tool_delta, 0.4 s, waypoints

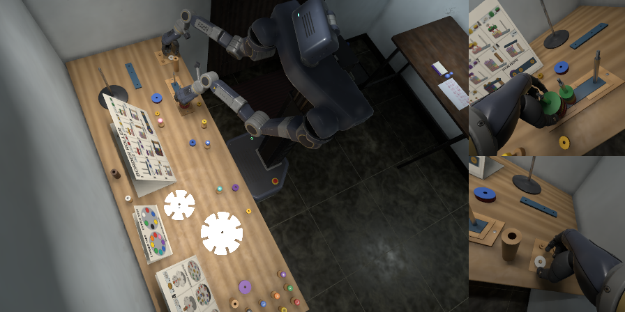R -186 1345 1102, 4 98 -17, -97 0 -24, 25, tips 15 19 124, 15 75 125, 6 43 74, -10 40 66, -21 39 59. L -94 1319 799, -5 98 17, 95 0 32, 35, tips 16 -12 125, 15 -79 125, 6 -45 63, -10 -43 56, -22 -42 51. Base. Camera 1393, 12 93 35, 99 -13 0

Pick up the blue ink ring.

R500500500500500500501t500500500i500500500m500500500r500500500l500500500 L500500500500500500508t500505500i500493500m500500506r501503504l501503503 B500500500
